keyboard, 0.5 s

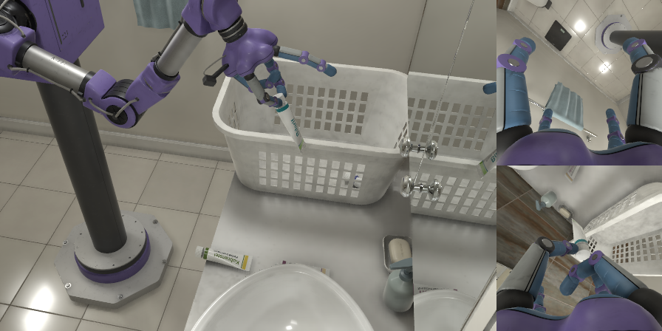R 68 706 954, 52 85 -10, 19 -1 98, 22, tips 0 -16 174, -26 0 113, 0 25 182, -140 0 161. L -223 660 1687, 0 100 0, -23 0 -97, 195, tips 0 110 179, 110 0 179, 0 -110 179, -110 0 179. Camera 1968, 0 70 72, 100 0 0

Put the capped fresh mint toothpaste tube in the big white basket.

R> d59 r18 w102 q1 l2 x15
